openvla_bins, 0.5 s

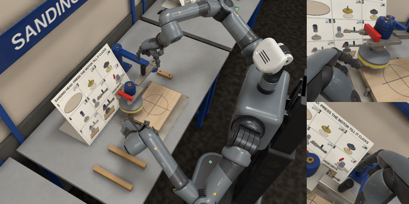R -22 -193 1355, 0 60 80, -86 -41 31, 57, tips 16 -3 124, 28 96 125, 6 44 75, -13 41 67. L -67 107 1341, 44 -1 90, 82 40 -40, 56, tips 17 3 124, 28 -96 125, 6 -43 74, -13 -41 67. Base. Camera 2119, 1 -60 -80

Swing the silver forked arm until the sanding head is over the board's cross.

128 128 128 128 128 128 150 128 128 128 128 128 128 128 128 128 128 128 128 128 128 128 128 128 128 150 128 128 128 128 128 128 128 128 128 128 128 128 128 128 128
